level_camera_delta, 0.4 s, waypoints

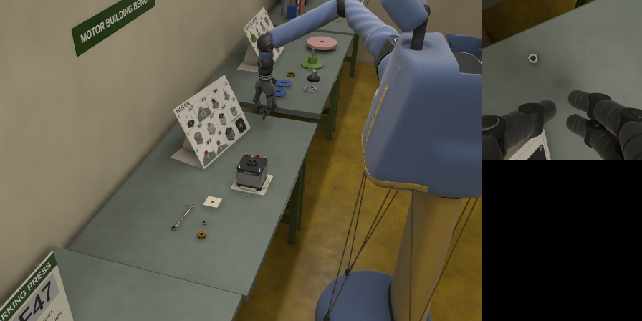R 115 1234 2252, -1 100 -1, 72 0 -69, 12, tips 0 -18 177, 15 16 178, -15 17 178. Base. Camera 1319, 0 56 83, 100 0 0

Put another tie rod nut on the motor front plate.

R502527570501460500501t500501500i500499500m500500500 B500500500
